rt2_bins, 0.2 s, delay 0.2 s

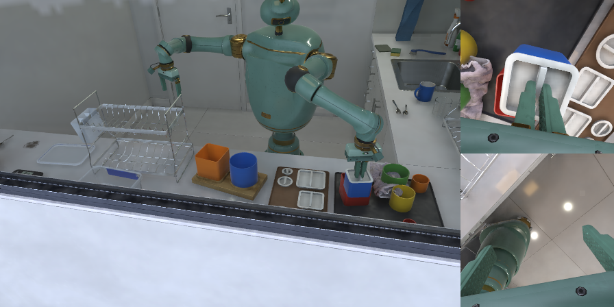R 419 -386 261, 0 0 -100, 0 -100 0, 110. L 344 595 180, 1 1 -100, 68 -74 0, 7. Base. Camera 1330 998 994, -55 -60 -57, -70 71 -7

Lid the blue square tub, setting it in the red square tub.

0 128 128 128 128 128 128 0 113 121 128 128 130 129 255 128 128 128
